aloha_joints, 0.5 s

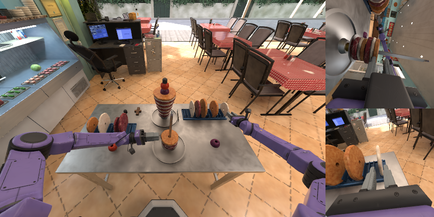R joints 62 64 89 65 94 -8 0, 693 -515 103, 93 1 -37, 1 -100 0, 23. L joints 84 44 52 95 54 -58 -45, 470 35 150, 8 -100 0, 0 0 100, 23. Torso joints 779. Base. Head 0 45. Camera 132 0 718, 71 0 -70, 0 -100 0
[1.468, 0.775, 0.911, 1.658, 0.950, -1.006, -0.782, 0.25, 1.084, 1.112, 1.556, 1.128, 1.644, -0.136, -0.006, 0.25, 0.779, 0.000, 0.000, 0.000, 0.002, 0.781]

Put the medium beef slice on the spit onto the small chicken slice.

[1.658, 0.747, 0.823, 1.606, 0.646, -1.092, -0.460, 0.25, 1.084, 1.112, 1.556, 1.128, 1.644, -0.136, -0.007, 0.25, 0.779, 0.000, 0.000, 0.000, 0.003, 0.781]
